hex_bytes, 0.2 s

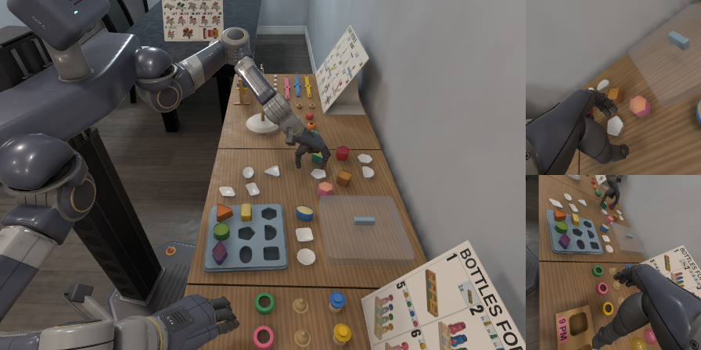R -125 546 186, 0 100 0, 68 0 73, 96, tips 15 -12 123, 21 106 124, 4 106 125, -13 107 122, -28 104 102. L 147 661 756, 0 100 1, -100 0 -8, 59, tips 15 -10 125, 24 -84 126, 6 -84 125, -10 -40 66, -21 -39 59. Camera 759, -1 68 73, 100 2 0

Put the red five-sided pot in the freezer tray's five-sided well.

8008008008008008000008008008008008008008008008008008008008008008006D86BA7FE800800800621800800800800800800800800800800800800800800800
